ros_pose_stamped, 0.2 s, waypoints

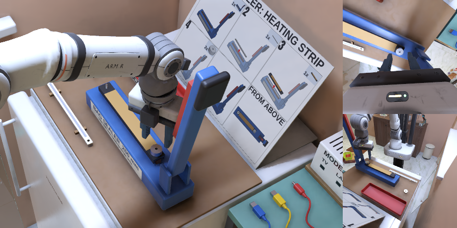R 582 -27 140, -1 -4 -100, 36 -93 3, 42. Base. Camera 73 -575 1077, 46 46 -76, 75 -66 6
pose: {position: {x: 0.5823, y: -0.0275, z: 0.1403}, orientation: {x: 0.983, y: 0.183, z: -0.007, w: 0.017}}
gripper: {position: 0.0424}
base: {forward: 0.0000, left: 0.0000, turn_left: 0.000}

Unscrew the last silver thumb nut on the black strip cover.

pose: {position: {x: 0.5805, y: -0.0280, z: 0.1280}, orientation: {x: 0.983, y: 0.183, z: -0.007, w: 0.018}}
base: {forward: -0.0002, left: 0.0000, turn_left: 0.000}
